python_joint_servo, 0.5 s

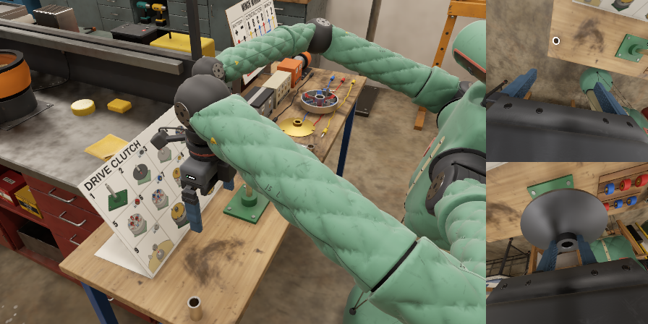R joints 109 0 -92 77 -44 99 -101, 642 278 217, -47 0 -88, 0 -100 0, 38. L joints 15 111 8 106 117 -105 19, 529 631 328, 0 0 -100, 0 -100 0, 110. Torso joints 507. Base. Camera 253 1045 807, 36 -70 -61, -90 -44 -2
right.servo_j([1.903, 0.000, -1.600, 1.338, -0.766, 1.719, -1.756])
right.gripper.move(0.038)
left.servo_j([0.257, 1.934, 0.140, 1.859, 2.034, -1.834, 0.329])
left.gripper.move(0.110)
torso.move(0.507)
base.move(0.000, 0.000, 0.000)

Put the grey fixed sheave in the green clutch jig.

right.servo_j([1.906, -0.031, -1.593, 1.354, -0.757, 1.690, -1.718])
right.gripper.move(0.000)
left.servo_j([0.255, 1.935, 0.141, 1.860, 2.035, -1.832, 0.330])
